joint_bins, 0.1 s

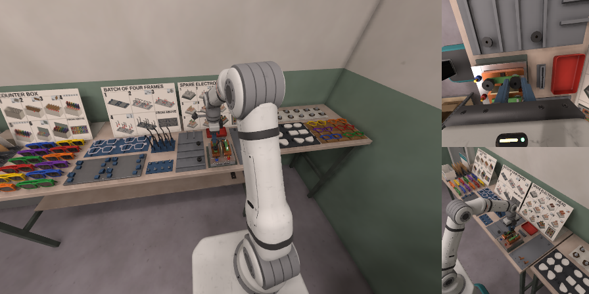R joints -8 27 97 0 56 99, 597 72 92, 0 0 -100, 100 -3 0, 25. Torso joints 405. Base. Camera 5 136 616, 70 -12 -70, -17 -99 0

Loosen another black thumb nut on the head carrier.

128 128 128 128 128 85 44 128 128 128 128
